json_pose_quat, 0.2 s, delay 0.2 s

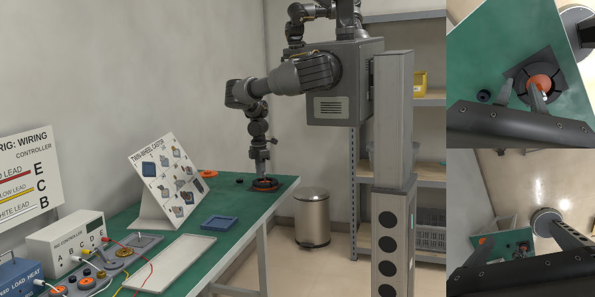R 424 -448 444, 0 0 -100, -99 -16 0, 110. L 455 -85 48, 0 0 -100, -78 62 0, 33. Base. Camera -437 1592 631, 52 -82 -23, -85 -52 -8
{"right": {"position": [0.424, -0.448, 0.444], "rotation": [0.001, -0.762, 0.647, 0.001], "gripper": 0.110}, "left": {"position": [0.455, -0.085, 0.048], "rotation": [0.000, -0.434, 0.901, -0.001], "gripper": 0.033}, "base": [0.000, 0.000, 0.000]}

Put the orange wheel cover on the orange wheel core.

{"left": {"position": [0.472, -0.040, 0.109], "rotation": [0.001, -0.468, 0.884, -0.002], "gripper": 0.052}}
